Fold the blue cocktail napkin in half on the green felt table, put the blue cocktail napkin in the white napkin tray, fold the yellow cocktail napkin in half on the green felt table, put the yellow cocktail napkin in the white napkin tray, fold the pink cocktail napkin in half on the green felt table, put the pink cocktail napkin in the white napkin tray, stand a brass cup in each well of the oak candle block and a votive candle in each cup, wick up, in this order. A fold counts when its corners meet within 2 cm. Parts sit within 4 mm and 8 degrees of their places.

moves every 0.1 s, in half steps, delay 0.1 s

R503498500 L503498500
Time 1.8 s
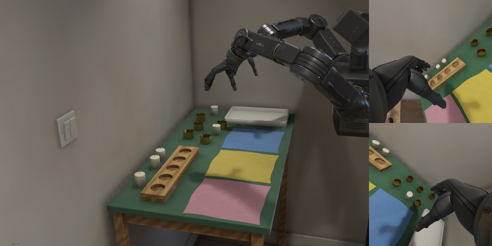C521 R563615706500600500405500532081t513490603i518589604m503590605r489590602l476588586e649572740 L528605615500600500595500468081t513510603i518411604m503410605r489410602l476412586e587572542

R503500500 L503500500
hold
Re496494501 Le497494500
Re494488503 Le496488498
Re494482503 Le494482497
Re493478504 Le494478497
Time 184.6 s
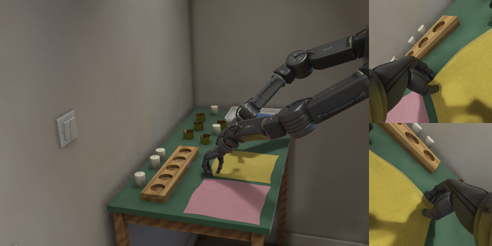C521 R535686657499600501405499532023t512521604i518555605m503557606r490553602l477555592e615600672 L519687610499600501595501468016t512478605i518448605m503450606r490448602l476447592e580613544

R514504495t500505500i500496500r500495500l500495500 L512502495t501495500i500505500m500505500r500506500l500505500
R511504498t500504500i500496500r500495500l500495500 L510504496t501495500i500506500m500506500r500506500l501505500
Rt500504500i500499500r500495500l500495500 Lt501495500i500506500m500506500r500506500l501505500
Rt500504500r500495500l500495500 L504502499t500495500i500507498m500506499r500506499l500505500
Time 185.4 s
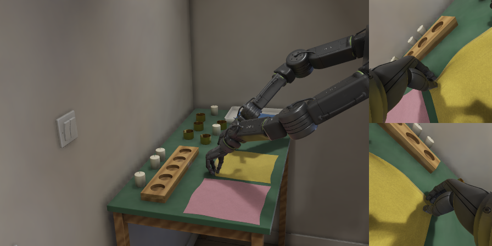C521 R537686656499600500405499532014t513529605i518555606m503555605r489541603l477542592e616599674 L520686610499600501594501467000t512470606i519458606m503457607r489462602l477459592e580613543

Rt500507499 Lt503471487i497515493m501512495
R503504500500500500500t500508499 Lt505463480i497520490m502514493
Rt500506500
Rt501506500
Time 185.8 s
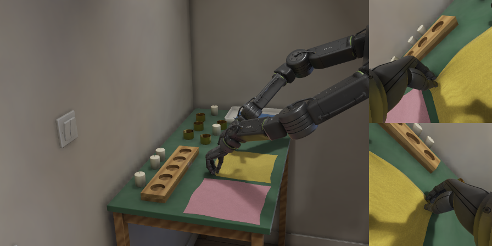C521 R537686656499600500405499532009t512534605i518555606m503555605r489539603l477540592e616599674 L520686610499600500594501467000t513469606i519458606m506459607r489462602l477460592e580613543

Rt501506499i499496499r500503500l499502500
Rt502514494i499490497m500496499r500509500l500509500
Rt504527488i499484495m500492498r500507500l500507500
Rt505532482i499481493m500490497r500504500
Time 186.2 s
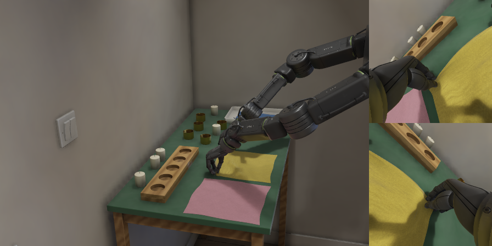C521 R537686656499600500405499532002t512538605i518551605m503554605r489542602l477542592e616599674 L520686610499600501594501467000t512469606i518458605m503459607r489462602l477460592e580613543

hold
Rt506521487i499484493
Rm501493497
hold
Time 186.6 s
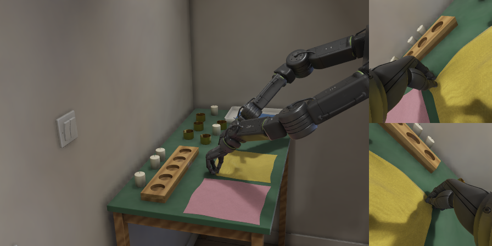C521 R537687656499600500405499532000t510549601i518547605m503551605r489546602l477547592e616599674 L520686610499600501594501467000t512469606i518458605m503459607r489462602l477460592e580613543

Ri498489494
hold
hold
Ri500489495
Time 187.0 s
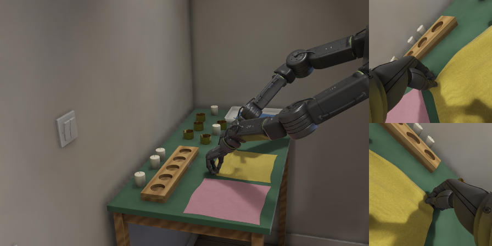C521 R537687656499600500405499532000t510551600i517543603m503552604r489546602l477547592e616599674 L520686610499600501594501467000t512469606i518458605m503459607r489462602l477460592e580613543

hold
hold
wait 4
R501492499t505518488
R500484500t504507495i499497498m501497499r500504500l499505501
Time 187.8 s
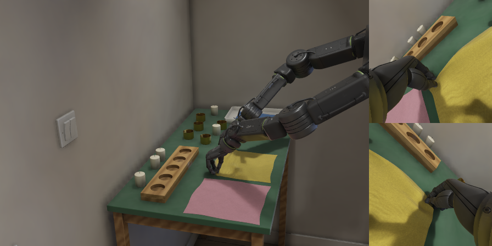C521 R537687656499600500405499532000t511551600i518543603m503552604r489546602l477547592e616599674 L520686610499600501594501467000t512469606i518458605m503459607r489462602l477460592e580613543

R499476501t502483504i499511502m501507501r500513501l499511501
R499474501t501464505i500517502m500514501r500517500l500520500
R497474500t502466505i500519502
R496476501t502471502i500518501m500509500r500508499l500511499
